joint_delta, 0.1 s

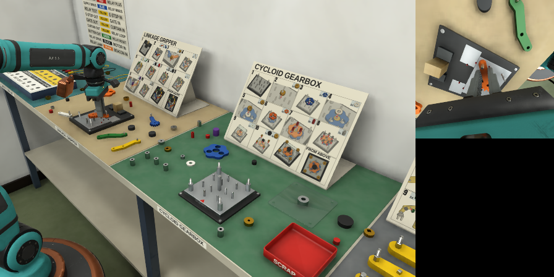R joints 0 -10 116 0 74 -111, 545 3 903, 0 0 -100, -93 -37 0, 15. Base. Camera -370 -927 1498, 77 39 -50, 45 -89 0

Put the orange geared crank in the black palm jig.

R499500504500496501485
